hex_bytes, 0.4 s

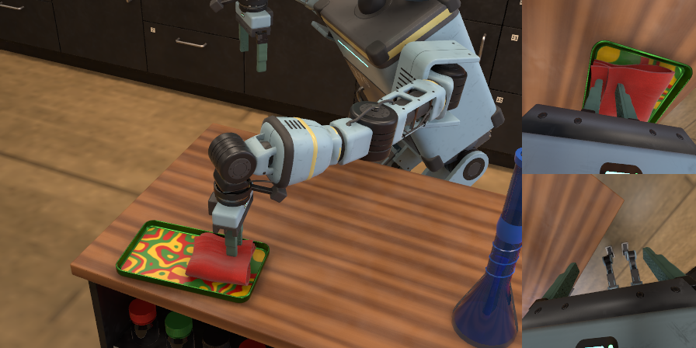R -13 686 1473, 0 100 0, -35 0 94, 110. L -43 859 986, 0 100 3, -26 3 -96, 23. Camera 891, 1 57 82, 100 -1 0

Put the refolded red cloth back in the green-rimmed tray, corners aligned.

80080080080080080000080482780080181581DE23
